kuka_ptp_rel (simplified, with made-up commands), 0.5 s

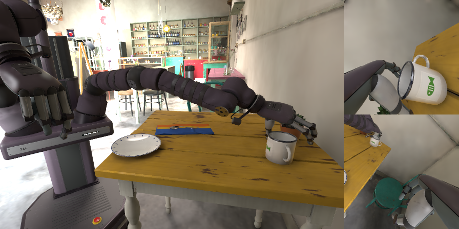R joints -45 33 -26 88 4 34 -14, 650 -4 193, 0 0 -100, 84 54 0, 19, tips 15 17 139, 15 67 140, 6 35 80, -9 32 70, -22 32 63. L joints 9 71 -46 35 -7 15 1, 822 647 59, 13 55 -82, -94 -18 -27, 111, tips 15 21 139, 24 -105 141, 7 -104 141, -9 -33 70, -22 -31 63. Torso joints 388. Camera 1097 19 343, -81 50 -31, 53 84 -3

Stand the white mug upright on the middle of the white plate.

R: GRIP(19.2)
L: PTP_REL {A1 -3.78, A2 0.63, A3 -2.70, A4 0.78, A5 -0.40, A6 5.10, A7 3.63}
L: GRIP(111.1)
